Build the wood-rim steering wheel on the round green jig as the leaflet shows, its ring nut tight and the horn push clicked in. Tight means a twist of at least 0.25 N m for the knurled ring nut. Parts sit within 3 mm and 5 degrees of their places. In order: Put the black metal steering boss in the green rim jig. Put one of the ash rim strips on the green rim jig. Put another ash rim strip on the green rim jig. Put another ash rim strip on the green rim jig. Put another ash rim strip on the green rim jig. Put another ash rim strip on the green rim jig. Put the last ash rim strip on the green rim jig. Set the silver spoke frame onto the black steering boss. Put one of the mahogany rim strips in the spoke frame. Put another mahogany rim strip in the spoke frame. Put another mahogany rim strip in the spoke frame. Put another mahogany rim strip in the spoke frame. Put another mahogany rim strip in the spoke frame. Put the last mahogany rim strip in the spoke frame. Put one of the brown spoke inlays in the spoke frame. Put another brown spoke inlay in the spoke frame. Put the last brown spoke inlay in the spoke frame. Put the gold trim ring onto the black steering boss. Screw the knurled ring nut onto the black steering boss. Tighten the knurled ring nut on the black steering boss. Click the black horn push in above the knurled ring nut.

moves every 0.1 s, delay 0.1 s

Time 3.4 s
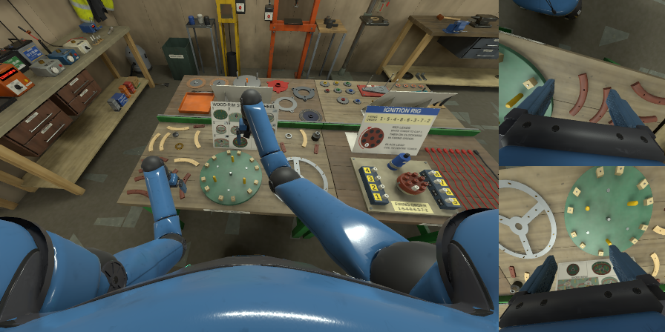C556 R497654387500600500400500498094e524620316 L402696344500600500400500498094e432652271

hold
L500495499
L499487497500499500500
L495487487500496500500
R500499499 L490493472500492500500
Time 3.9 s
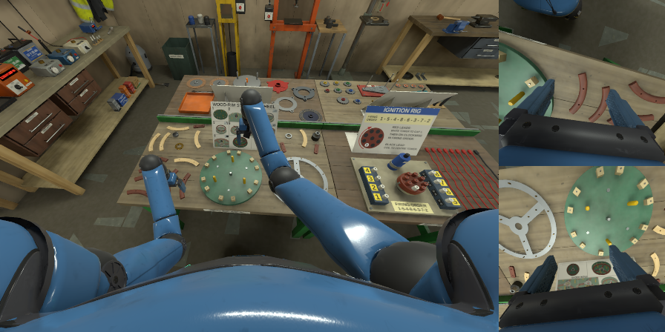C556 R497654387500600500400500498094e524620316 L401692341500600500400500495094e432652270

L487497461500489500500
L486498456500487500500
L485500455500486500500
L485502455499487500500
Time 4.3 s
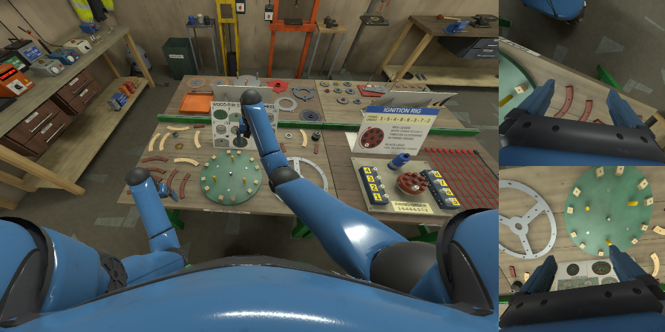C556 R497654387500600500400500498094e524620316 L394692320500600501404500474094e435655258

L485502455499487500500
L484501456499486500500
L485500460499487500500
L488500464500489500500
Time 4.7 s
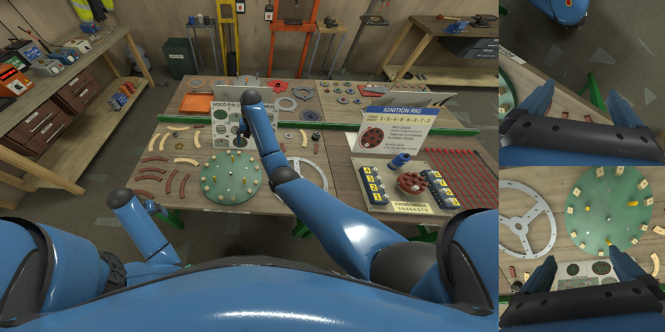C556 R497654387500600500400500498094e524620316 L388692303501600500410501457094e441656248

L491500471500492501500
L493500478499494501500
L495500487499496500500
L498500495
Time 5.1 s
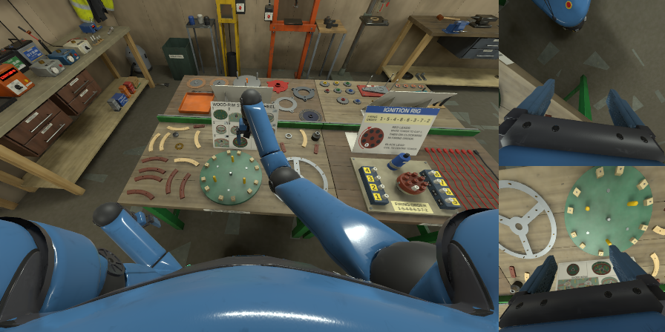C556 R497654387500600500400500498094e524620316 L385692294500600500415501448094e444656245

hold
hold
hold
R500503500 L500502500
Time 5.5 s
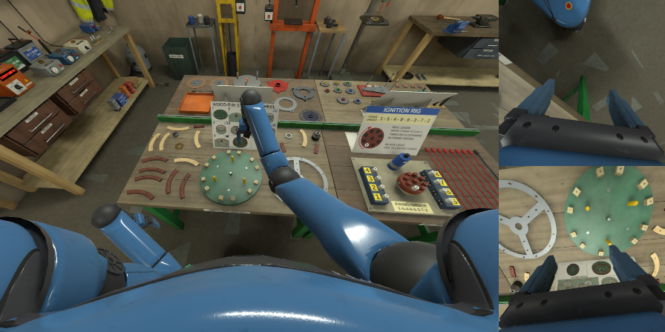C556 R497654387500600500400500498094e524620316 L384692293500600500415500448094e444656245

R500510500e500509500 L500509500e500509500
R500517499e500518500 L500517500e500518500
R500521500e500522500 L500521500e500521500
R500519501e500520500 L500520500e500520500
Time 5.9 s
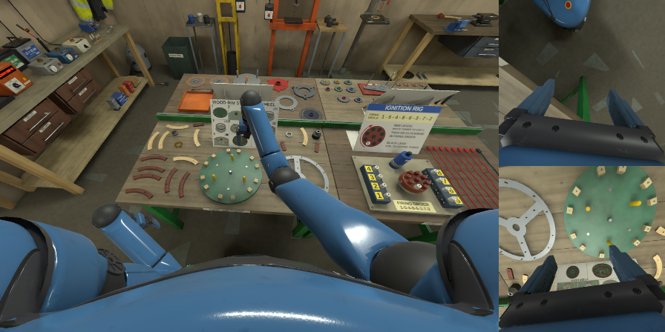C556 R497655387500600500400500498094e524619316 L384693293500600500415500448094e444655245

R500514500e500517501 L500515500e500518500
hold
hold
hold
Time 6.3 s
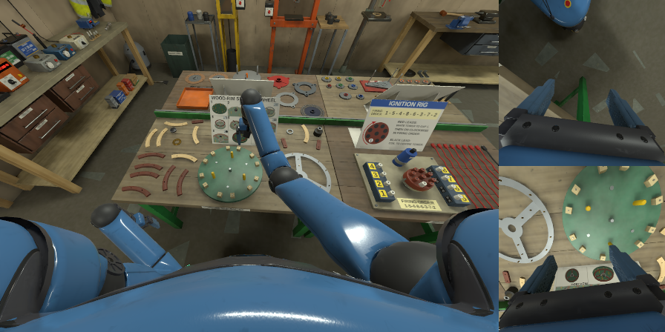C556 R497654387500600500400500498094e524620316 L384692293500600500415500448094e444656245

R501501499
hold
hold
B503497504
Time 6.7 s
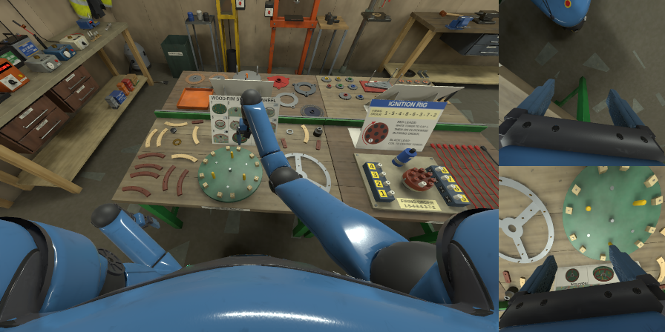C556 R498654387500600500400500498094e524620316 L384692293500600500415500448094e444656245

B508492510
B513486516
B518480522
B523475528
